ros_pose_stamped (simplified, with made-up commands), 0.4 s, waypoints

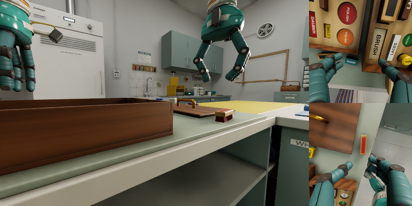R 455 -211 986, 0 0 -100, -77 -64 0, 37, tips 0 -28 146, 12 26 146, -12 26 146. L 471 239 961, -1 0 -100, -88 -47 1, 84, tips 0 51 146, 12 -50 147, -12 -50 147. Base. Camera 182 -13 942, 99 -14 -9, -14 -99 0
right_pose: {position: {x: 0.4549, y: -0.2108, z: 0.9856}, orientation: {x: -0.906, y: 0.423, z: -0.002, w: 0.000}}
right_gripper: {position: 0.0366}
right_thumb: {thumb_x: 0.0000, thumb_y: -0.0276, thumb_z: 0.1457}
right_index: {index_x: 0.0115, index_y: 0.0264, index_z: 0.1464}
right_middle: {middle_x: -0.0115, middle_y: 0.0259, middle_z: 0.1462}
left_pose: {position: {x: 0.4710, y: 0.2390, z: 0.9611}, orientation: {x: 0.858, y: -0.513, z: -0.002, w: 0.003}}
left_gripper: {position: 0.0842}
left_thumb: {thumb_x: 0.0000, thumb_y: 0.0514, thumb_z: 0.1457}
left_index: {index_x: 0.0115, index_y: -0.0499, index_z: 0.1467}
left_middle: {middle_x: -0.0115, middle_y: -0.0499, middle_z: 0.1467}
base: {forward: 0.0000, left: 0.0000, turn_left: 0.000}

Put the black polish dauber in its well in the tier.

right_pose: {position: {x: 0.4548, y: -0.2110, z: 0.9868}, orientation: {x: -0.906, y: 0.423, z: -0.002, w: 0.001}}
right_gripper: {position: 0.0364}
right_thumb: {thumb_x: 0.0000, thumb_y: -0.0274, thumb_z: 0.1457}
right_index: {index_x: 0.0115, index_y: 0.0257, index_z: 0.1463}
right_middle: {middle_x: -0.0115, middle_y: 0.0260, middle_z: 0.1461}
left_pose: {position: {x: 0.5575, y: 0.3063, z: 0.9540}, orientation: {x: 0.877, y: -0.481, z: 0.001, w: -0.002}}
left_gripper: {position: 0.0846}
left_thumb: {thumb_x: 0.0000, thumb_y: 0.0517, thumb_z: 0.1456}
left_index: {index_x: 0.0115, index_y: -0.0503, index_z: 0.1467}
left_middle: {middle_x: -0.0115, middle_y: -0.0503, middle_z: 0.1467}
base: {forward: 0.0001, left: 0.0001, turn_left: 0.000}
